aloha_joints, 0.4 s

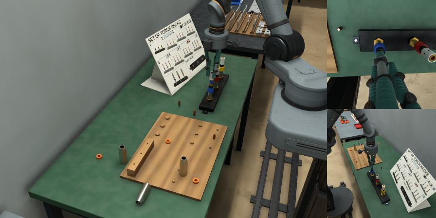R joints 51 -19 29 121 -9 35 -84, 429 -292 167, 0 0 -100, 68 -74 0, 20. Torso joints 873. Base. Camera 168 997 892, 29 -76 -58, -93 -36 0
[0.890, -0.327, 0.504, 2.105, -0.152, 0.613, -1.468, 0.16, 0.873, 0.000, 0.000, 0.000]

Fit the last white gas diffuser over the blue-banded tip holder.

[0.890, -0.327, 0.586, 2.124, -0.120, 0.495, -1.438, 0.00, 0.873, 0.000, 0.000, 0.000]
